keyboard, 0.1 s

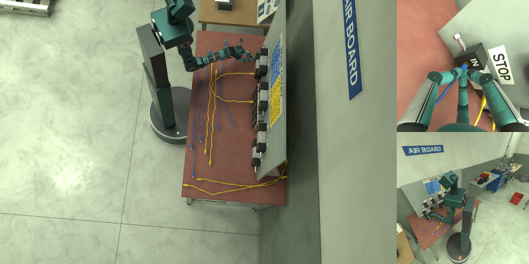R 438 2037 1228, 87 49 -5, 19 -44 -88, 0, tips 0 -10 153, 2 1 151, -9 5 154. Base. Camera 2122, 3 95 30, 100 -3 0

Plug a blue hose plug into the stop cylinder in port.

> z16 thumb 0 -5 1 index 6 4 2 middle -6 3 2
